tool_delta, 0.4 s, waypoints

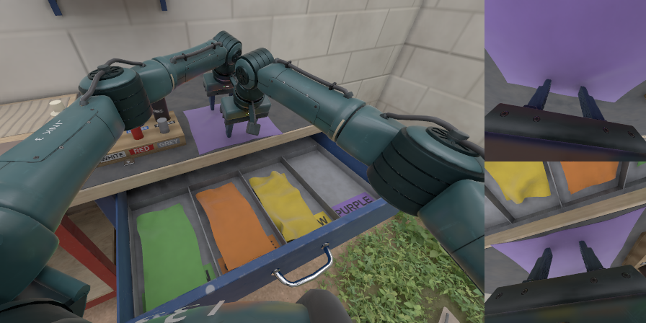R -8 315 491, -16 90 40, -93 0 -37, 52. L -71 316 654, -16 91 39, -93 0 -37, 53. Base. Head 19 41. Camera 1178, 0 66 75, 100 0 0

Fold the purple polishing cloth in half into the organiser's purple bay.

R502501505500500500500 L502500505500501500500 E501500
